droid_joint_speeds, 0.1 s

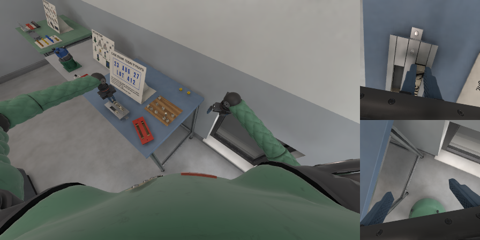R joints 0 39 -14 126 35 -92 44, 584 -309 107, 28 8 -96, -18 -98 -13, 110. L joints 62 53 -84 79 76 -70 -108, 825 467 52, 0 0 -100, 69 -72 0, 15. Torso joints 913. Base. Camera 131 -5 798, 52 -5 -85, -10 -99 0

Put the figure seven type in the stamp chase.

[0.00, 0.00, 0.00, 0.00, 0.00, 0.00, 0.00, 0.00, -0.03, -0.03, 0.00, -0.03, -0.01, 0.03, 0.00, 0.92, 0.000, 0.000, 0.000, 0.00]
